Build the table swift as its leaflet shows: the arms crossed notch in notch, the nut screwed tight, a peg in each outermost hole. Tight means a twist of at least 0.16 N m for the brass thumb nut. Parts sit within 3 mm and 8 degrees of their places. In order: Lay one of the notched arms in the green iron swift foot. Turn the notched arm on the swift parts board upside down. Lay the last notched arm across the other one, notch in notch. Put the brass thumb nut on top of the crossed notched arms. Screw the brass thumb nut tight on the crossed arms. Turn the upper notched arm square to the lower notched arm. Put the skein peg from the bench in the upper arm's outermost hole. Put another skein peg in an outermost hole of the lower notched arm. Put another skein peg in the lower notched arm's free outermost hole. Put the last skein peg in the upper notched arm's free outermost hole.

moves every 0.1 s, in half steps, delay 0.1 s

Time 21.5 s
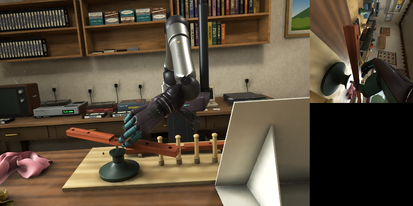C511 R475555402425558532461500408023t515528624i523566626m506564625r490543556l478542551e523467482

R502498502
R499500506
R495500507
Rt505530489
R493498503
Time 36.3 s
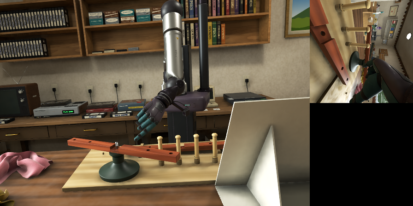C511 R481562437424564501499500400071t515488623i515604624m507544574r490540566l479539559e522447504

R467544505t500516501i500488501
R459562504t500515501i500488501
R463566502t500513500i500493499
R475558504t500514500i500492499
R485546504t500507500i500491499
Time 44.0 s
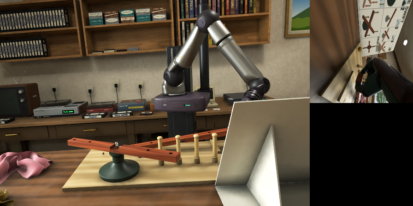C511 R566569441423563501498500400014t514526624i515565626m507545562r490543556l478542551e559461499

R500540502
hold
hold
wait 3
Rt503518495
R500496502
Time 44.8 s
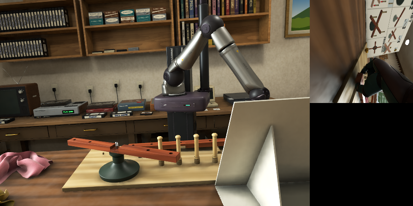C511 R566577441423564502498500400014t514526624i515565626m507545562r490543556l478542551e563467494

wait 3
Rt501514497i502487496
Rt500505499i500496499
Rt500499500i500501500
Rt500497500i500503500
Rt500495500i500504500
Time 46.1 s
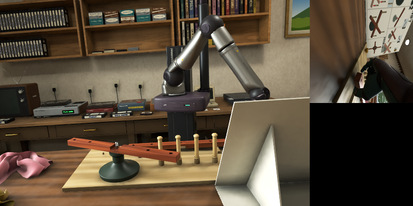C511 R566577441423564502498500400033t515514625i515580626m507543570r490541561l479540556e562467495

Rt500501500l500500502
Rr500500502
R500492502r500500502l501499502
R498466502r500500502
R488438502499500496500r500500502
R445426503500500488500l500500501
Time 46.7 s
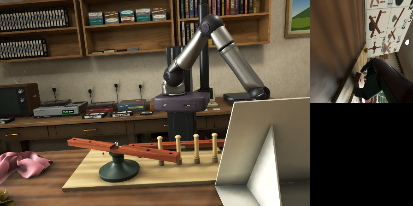C511 R566575440423564502498500400032t515514625i515580626m506543574r490541564l479539559e562466495

R400432504500500478500r500499501
R368450505498500471500r500499501
R359466506499500469500
R373480506500500474500
R398486506500500478500
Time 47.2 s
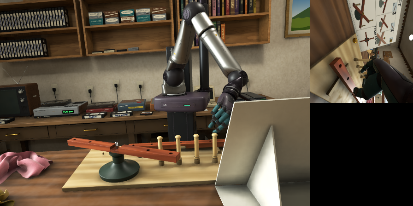C511 R546563441434576501498500400032t515514625i515580626m506543574r490540566l479539560e544449506

R436492506500500486500
hold
R491498503
hold
R498498502
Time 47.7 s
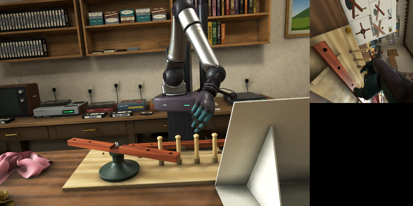C511 R533561441443582501498500400032t515514625i515580626m506543574r490540566l479539560e535444512

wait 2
Rt500499500i500501500m500500501
Rt500494501i502508501m500501512
Rt500484501i505517501m499511532
Rt500478499i506519499m499540546
Rt500481497i506516497m501559536
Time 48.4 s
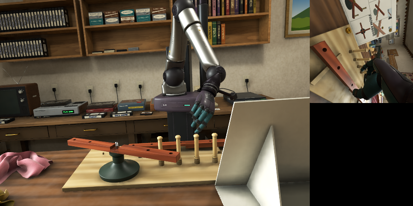C511 R533561441443582501498500400044t515507626i517589627m506544589r490540566l479539560e535444512

Ri504510497m501544517
Ri503506499m501525502
Ri501502500m501510500
Rt500499500
hold
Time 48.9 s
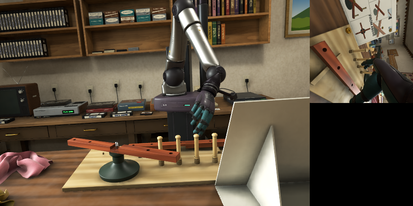C511 R533561441443582501498500400096t515488623i524607624m506603625r490540566l479539560e535444512

Rm500501500
hold
R495512503t500517502i500488501m500489500
R489534504m500488500
R483556505500502500500i500488500m500489500e507526455
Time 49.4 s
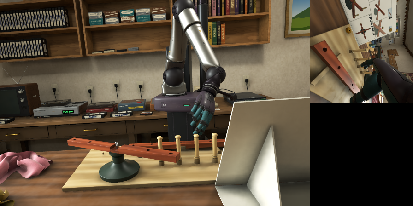C511 R532563441443582501498500400087t515497625i523598626m507600626r490540566l479539560e535444511

R481566507t500509500i500489500m500489500
R485562506t500510500i500488500m500488500
R489550504t500511500i500488500m500488500
R493534503t500501500i500499500m500499500
Rt501514498i500493499m500493498r500500498l500501498
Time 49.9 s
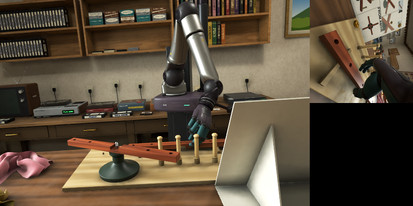C511 R529576442442582502497500400052t515514625i523580625m506582626r490540566l479539560e538451502

Rt500502500i500497500m500495500r500501500l501500500
Rt500501500m500495500r500500501
Rr500500501l500500501
hold
Rt500505500i500495500m500495500
hold
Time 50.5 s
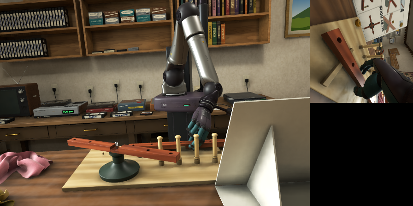C511 R529577442443582502497500400046t515516625i524577626m506577625r490540566l479539560e538452500

Rt500506500i500495500m500495500
Rt500505500i500495500m500495500
Rt500505500i500495500m500495500
Rt500505500i500495500m500495500
Rt500506500i500495500m500495500
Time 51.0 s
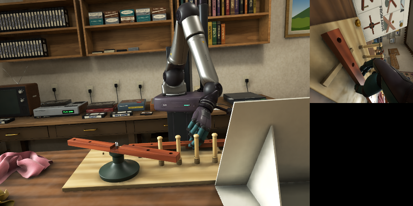C511 R529577442443582502497500400030t515524625i524569626m506569625r490540566l478539560e538452500

Rt500502499i500499500m500499500
Rt501515496i499493498m500494498r500500499l501500499
R497500504t502528490i498487496m499488495r500500497l501500497
Rt504537484i498481493m499483492
Rt504536485r500500497l501500497
Ri498481493m499482492r500500497l501500497
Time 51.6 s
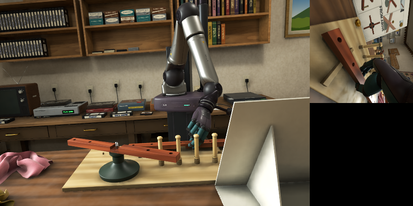C511 R529577442443582502497500400024t515528624i524566625m506567625r490540563l479539557e538452500

hold
R500490502r500500497l500500498
R500476502
R500456502r500501497l500500498
R499440504
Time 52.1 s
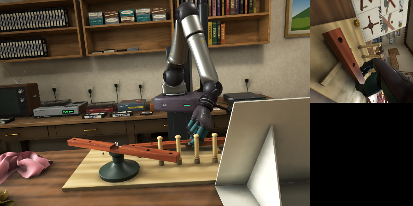C511 R529575442443582502497500400024t515527624i524566625m506566625r490540559l479539554e538451501

R500442502
R500462502i497482494r499501498l500501499
hold
hold
Rr500502499l500501499
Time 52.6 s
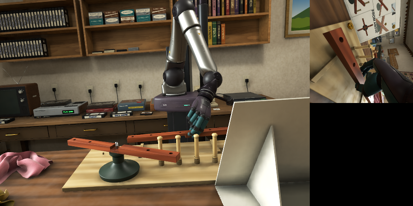C511 R529567442443582502497500400024t515528624i523566625m506566625r490541557l478540552e535446508

hold
R497480504
R497448504
R496410501
R494380499
R475372492498496500500
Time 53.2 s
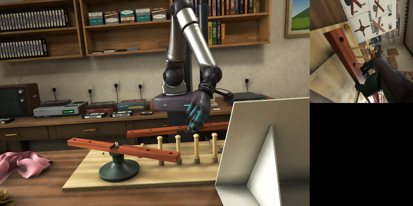C511 R529559442443582502497500400024t515528624i523566625m506566625r490543556l478541551e533442514

R447382479500492498500
R412412466501486494500
R386448452501482494500
R371482445499478494500
R365502442499474494500
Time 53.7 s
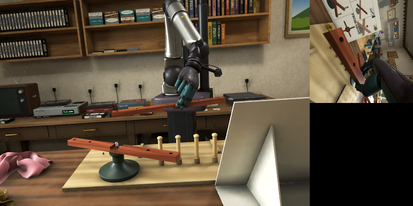C511 R516537436445584498504500400024t515528624i523566625m506566625r490543556l478541551e525436531

R376510450499472494500
R397512459499472496500
R418512469500472498500
R427512472500472500500
R435512477498470500500
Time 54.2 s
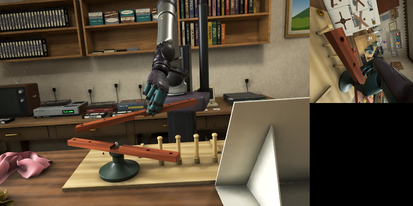C511 R492539425450586488524501403024t515528624i523566625m506566625r490543556l478541551e516438526

R442516481498466502500e383528500
R448516484497462504500e367538511
R452518486497458504500e347556520
R457522489495450505500e314586537
R461526492493440507500e291626552
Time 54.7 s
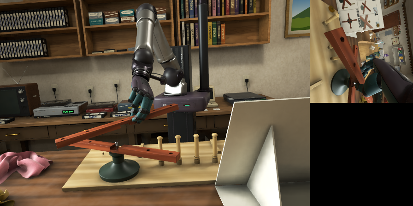C511 R480544419454585475549501413024t515528624i523566625m506566625r490543556l478541551e489445526

R464524494491434509500
R466524495489434508500
R470534495487440506500
R478540497489452504500
R488530498493470503500
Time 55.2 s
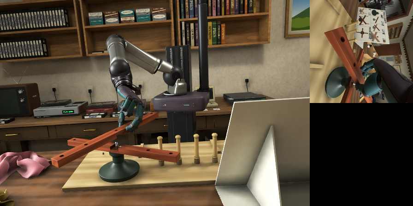C511 R472551416467581452583500444024t515528624i523566625m506566625r490543556l478541551e448479537

hold
hold
R504500503
hold
hold
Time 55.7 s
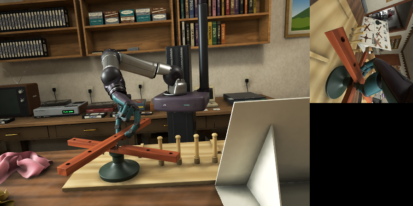C511 R471554416473579445590500456024t515527624i523566625m506566625r490543556l478541551e442492538

hold
R504498501
hold
R504498501
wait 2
R503500509498500500500
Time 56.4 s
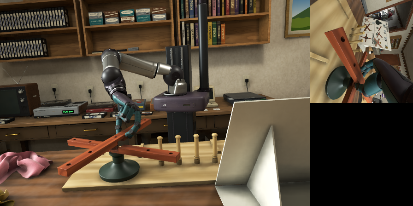C511 R471555416473579446590500455024t515528624i523566625m506566625r490543556l478541551e442492538

R502502514496500501500
R500504514
R499506508
R499508504
R502508502
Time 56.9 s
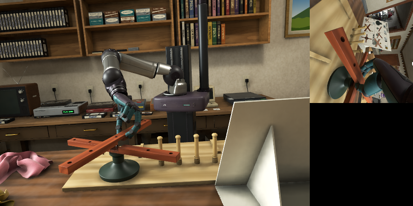C511 R471556417473578444590500455024t515527624i523566625m506566625r490543556l478541551e442492540

R504506503
R505504505
hold
R501500504
R498498502
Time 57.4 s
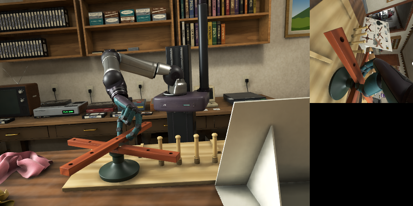C511 R472557418473578444590500456024t515527624i523566625m506566625r490543556l478541551e442493540

R496500499
R499500496
hold
R504500499
R504502503
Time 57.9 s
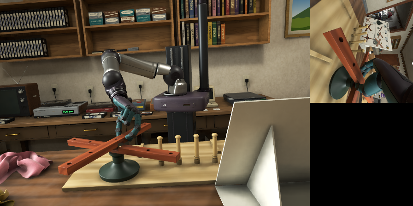C511 R471558417473578444590500456024t515527624i523566625m506566625r490543556l478541551e442493540

R503502505t503536485i498481494l500501500
R503504505
R501504504
hold
hold
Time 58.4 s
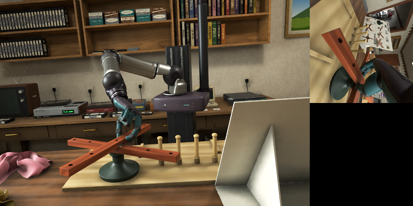C511 R471559417473578444590500455024t514527624i524566625m506566625r490543556l478542551e442493539

hold
R503502505498502502500
R503506507497504504500
R503506507497504506500
R503506507499502506500
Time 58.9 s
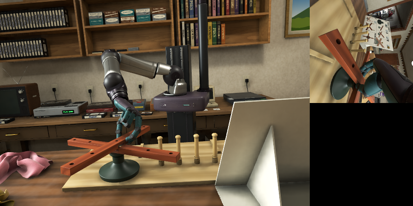C511 R471560417471577444589500454024t513527624i524565625m506567625r490543556l478542551e442492540

R506504501
R509502497t507536484
R509500495501500496500
R504500499499500492500
R502502502500500490500
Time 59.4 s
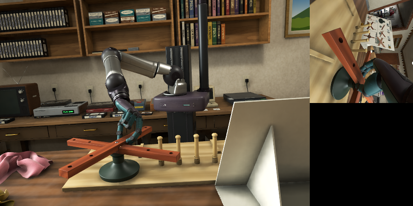C511 R471560417470577444589501453024t515527624i524566625m506566625r490543556l478542551e443490538

R499504506499500492500
R499508506
R499510506
hold
hold
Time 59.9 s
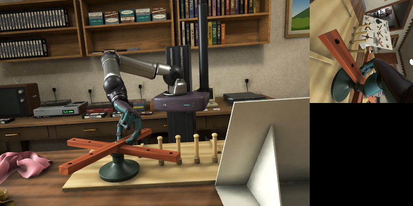C511 R471561417473578443588496453024t514527624i524566625m506566625r490543556l478542551e441495540

hold
R501500504
R501492504504500503500
R501488504
R503488505502500502500t507536485i497481493m500483493
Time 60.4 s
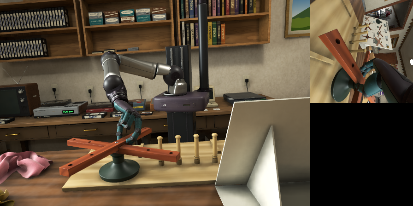C511 R471561417473578444589497454024t514527624i524566625m506566625r490543556l478542551e441495540

R503492505496500497500
R505496505493500495500
R505500505491500494500
R503502505
R499502506
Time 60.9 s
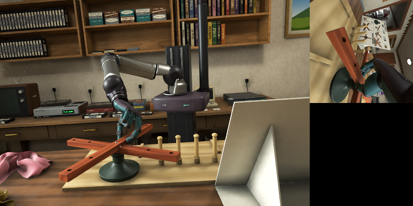C511 R472560417475577441588493454024t515527624i522566625m507566625r490543556l478542551e440496541

R493500505
R493500505502500502500
R495500503505500505500
R502502502507500505500
R504504501507500505500
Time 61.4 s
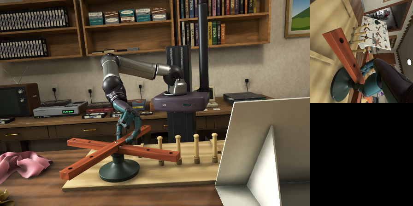C511 R471560417474577442589495454024t514527624i523566625m507566625r490543556l478542551e440497541

R504506501
R504508503
hold
hold
hold
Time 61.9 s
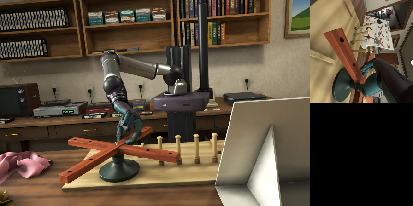C511 R471562417473578444589498454024t515527624i522566625m507566625r490543556l478542551e441495539

R502500502502502502500t504528490i499485495m499487495
R504500503501502504500t501510498i500495499m500495499
R504498503501500504500t500499500i500501500m500501500
R502490502t500497500i499503500m500503500
R502464502t500496500i499505500m500505500
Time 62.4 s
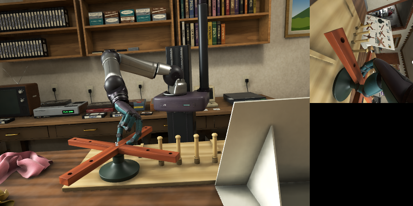C511 R471562417471578445589500454028t515525625i523567626m507567626r490543556l478542551e442493538

R508438501502500500500t500489499i500512499m500512499r500498504l501498502
R548432493509494495500t500491500i501509500m500508500r500499503l500499503
R592440484517488493500t500495500i501505500r500498507l500499504e524466451
R631462476524482490500r500500504l500499503
R648480473528480488500r500500504l501498504
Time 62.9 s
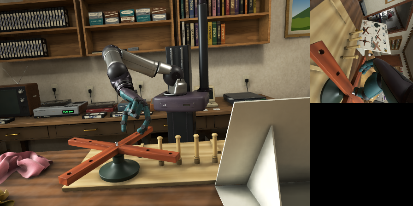C511 R481551416476582449591500458048t515515625i523578625m507577625r490541561l478541555e445487536

R654494472528480488500t500501500r500500502l501499504
R656502472530480489500r500500502l501499503
R658506474530478491500r500500502
R658508474530478491500l500500501e564518379
R658510474530478491500r500499501e572528378
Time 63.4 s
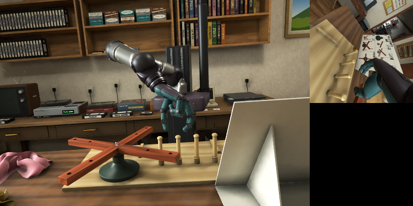C511 R516551410490594466596500473047t515516625i523578625m507577625r490541565l479539559e455484512

R656514472532480493500e584534380
R656516472531480495500
R654520472531480495500
R648526473529480496500
R633536477527482496500
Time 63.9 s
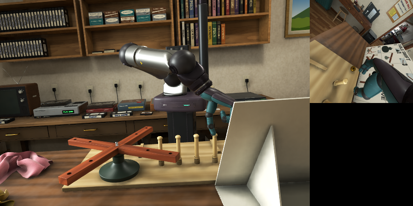C511 R551555404499599489599500488047t515516625i523578625m507577625r490540566l478539560e474491486

R596550485518488499500
R554560494510492500500
R518546499e519538483
R504524503
hold
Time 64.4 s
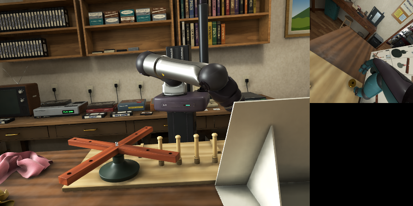C511 R567566401500600501600500496047t515516625i523578625m507577625r490540566l478539560e492501472

hold
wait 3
R495496503
R493496503
hold
hold
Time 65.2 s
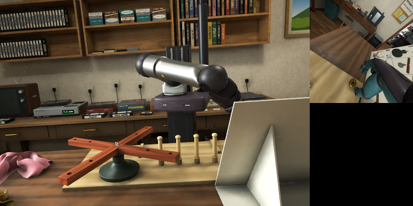C511 R567566401500600501600500496047t515516625i523578625m507577625r490540566l478539560e492502472

hold
R498518502
R496540499
R494554499
R496554501
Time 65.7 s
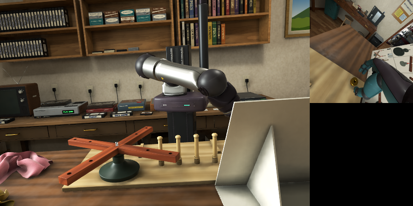C511 R566570401500600501600500496047t515516625i523578625m507577625r490540566l478539560e491504472

R497544504
R497536504
R500520502
hold
hold
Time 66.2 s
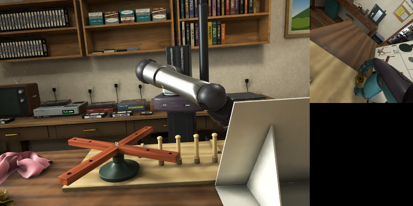C511 R566579401500600501600500496047t515516625i523578625m507577625r490540566l478539560e491508471

hold
R497498504t500506500i500494500m500494500
Rt500512500i500488500m500488500
Rt500512500i500488500m500488500
Rt501504499i500498499m499498499
Rt502516496i499492498m499492497r500500498l501500498
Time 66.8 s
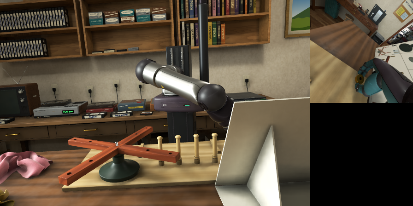C511 R566579401500600501600500496025t515527625i523566626m507567626r490540566l478539560e491509471

Rt503526491i499488496m499487495r500500497
Rt503533486i498483494m499483493r500500497l501500497
Ri498484495m499483493r500500497
R500494502t502529488r500500497l501500497
R500482502t502527490i498486496m500484494r500500497
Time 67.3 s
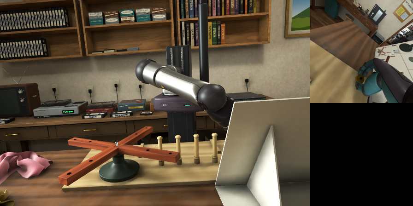C511 R566579401500600501600500496020t516531623i523565625m505566625r490540562l479539556e491509471

R500468502t501524491i499487496m501486495r500500497l500500498
R499446504t501521493i499489497m501488496r500501497l500500498
R497430504t500518494i499491497m500490496l500501498
R497422504t500516495i499492498m500491496r500501498e499468508
R500426502t500514496i499493498m500492497l500501499
